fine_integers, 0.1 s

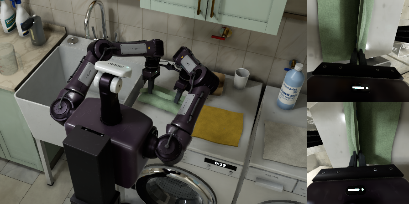R 528 -90 57, -33 15 -93, 94 -5 -35, 5. L 536 54 58, -34 -12 -93, -94 4 34, 5. Base. Camera -737 -508 1361, 65 28 -70, 41 -91 1
52844,-9024,5703,-20480,-18903,2051,515,53554,5427,5791,19594,-19962,-2260,465,0,0,0

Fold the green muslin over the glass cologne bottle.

53399,-9069,5655,-20489,-18901,2063,427,54137,5357,5764,19599,-19967,-2271,0,-12,21,4
